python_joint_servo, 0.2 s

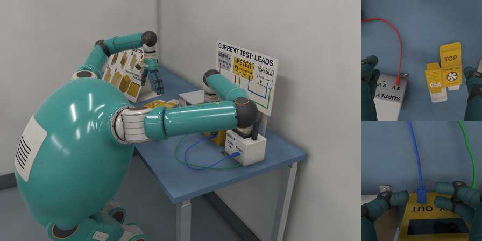R joints 116 73 -70 117 102 -92 -9, 456 -174 65, -2 0 -100, 16 99 0, 33, tips 0 -26 129, 12 25 131, -12 24 130. L joints 121 82 -58 121 114 -104 -16, 416 211 162, 0 0 -100, -4 100 0, 126, tips 0 75 145, 12 -74 147, -12 -74 147. Torso joints 331. Base. Camera -331 -1010 668, 55 72 -43, 80 -60 1
right.servo_j([2.027, 1.281, -1.224, 2.048, 1.783, -1.605, -0.165])
right.gripper.move(0.033)
right.move_thumb(0.000, -0.026, 0.129)
right.move_index(0.012, 0.025, 0.131)
right.move_middle(-0.012, 0.024, 0.130)
left.servo_j([2.112, 1.431, -1.017, 2.109, 1.988, -1.807, -0.284])
left.gripper.move(0.126)
left.move_thumb(0.000, 0.075, 0.145)
left.move_index(0.012, -0.074, 0.147)
left.move_middle(-0.012, -0.074, 0.147)
torso.move(0.331)
base.move(0.000, 0.000, 0.000)

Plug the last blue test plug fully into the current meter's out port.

right.servo_j([2.112, 1.324, -1.208, 2.147, 1.866, -1.632, -0.082])
right.move_thumb(0.000, -0.026, 0.130)
right.move_middle(-0.012, 0.025, 0.130)
left.servo_j([2.123, 1.432, -1.024, 2.107, 1.992, -1.807, -0.285])
left.move_thumb(0.000, 0.075, 0.146)
left.move_index(0.012, -0.073, 0.147)
left.move_middle(-0.012, -0.074, 0.146)
torso.move(0.329)
